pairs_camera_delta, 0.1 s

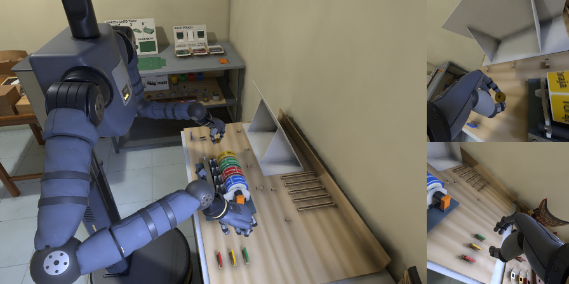R 67 259 807, 1 79 62, 98 -12 14, 36, tips 15 21 124, 23 72 125, 6 73 125, -10 40 66, -22 39 60. L 19 -10 1272, 1 79 62, -72 43 -54, 12, tips 15 -27 124, 15 -64 125, 7 -45 63, -10 -42 56, -22 -42 51. Base. Camera 891, -1 -79 -62

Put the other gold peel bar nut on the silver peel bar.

R: position x=+0 y=+0 z=+0 grip=-1 thumb thumb_x=+0 thumb_y=+0 thumb_z=+0 middle middle_x=+1 middle_y=+1 middle_z=+0 ring ring_x=+0 ring_y=+0 ring_z=+0 little little_x=+0 little_y=+0 little_z=+0 | L: position x=-23 y=+15 z=-27 rotation rx=+0.0 ry=-3.9 rz=-3.1 grip=-12 thumb thumb_x=+1 thumb_y=-12 thumb_z=-3 index index_x=+1 index_y=+11 index_z=-3 middle middle_x=+0 middle_y=+0 middle_z=+0 ring ring_x=+0 ring_y=+0 ring_z=+0 little little_x=+1 little_y=+1 little_z=+1 | base forward=+0 left=+0 turn_left=+0.0
